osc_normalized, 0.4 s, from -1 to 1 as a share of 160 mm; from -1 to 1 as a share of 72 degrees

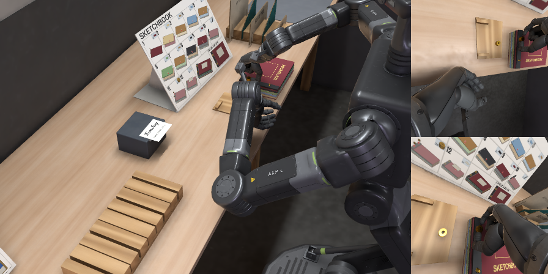R 478 -322 44, -1 0 -100, 94 -34 -1, 12, tips 17 28 106, 18 65 107, 7 44 69, -10 41 60, -21 40 55. L 321 -135 89, -57 -73 -38, -57 1 82, 18, tips 15 -30 125, 21 -64 126, 4 -63 126, -12 -64 122, -27 -66 109. Base. Camera 5 1027 1016, 33 -68 -66, -90 -43 0

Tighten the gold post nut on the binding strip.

[0.005, -0.001, 0.055, 0.002, -0.003, 0.427, 0.76, 0.006, -0.004, -0.003, 0.002, 0.008, 0.006, 0.000, -0.002, 0.021, 0.000, -0.005, 0.019, -0.001, -0.002, 0.008, 0.002, 0.001, -0.001, 0.000, 0.000, 0.000, 0.62, 0.000, 0.000, 0.000, 0.000, 0.000, 0.000, 0.000, 0.000, 0.000, 0.000, 0.000, 0.000, 0.000, 0.000, 0.000, 0.000, 0.000, 0.000]
